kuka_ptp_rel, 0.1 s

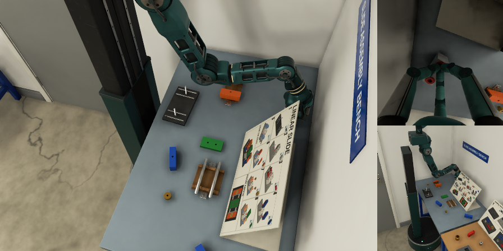R joints -16 16 87 -15 -65 -156, 526 97 70, 0 0 -100, -99 11 0, 3, tips 0 -10 153, 9 5 153, -9 5 153. Torso joints 844. Base. Camera 490 -681 1128, -25 48 -84, 92 38 -6

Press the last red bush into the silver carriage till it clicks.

PTP_REL {A1 -0.01, A2 -0.01, A3 -0.41, A4 -0.06, A5 0.40, A6 0.13}
GRIP(2.8)
